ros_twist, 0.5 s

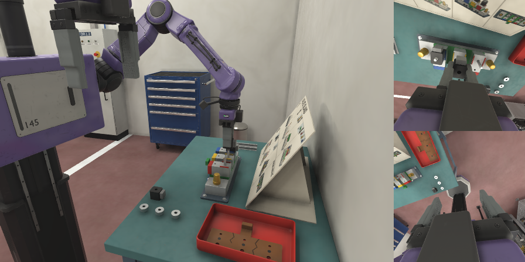R 478 -105 424, 0 0 -100, 0 -100 0, 94. L 506 359 140, 0 0 -100, 18 -98 0, 29. Base. Camera 773 -366 468, -44 82 -35, 88 47 -2

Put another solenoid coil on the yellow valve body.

right_twist: {linear: {x: 0.000, y: 0.000, z: 0.000}, angular: {x: 0.00, y: 0.00, z: 0.00}}
right_gripper: {position: 0.094}
left_twist: {linear: {x: 0.000, y: 0.000, z: -0.014}, angular: {x: 0.00, y: 0.00, z: 0.00}}
left_gripper: {position: 0.023}
cmd_vel: {linear: {x: 0.000, y: 0.000}, angular: {z: 0.000}}
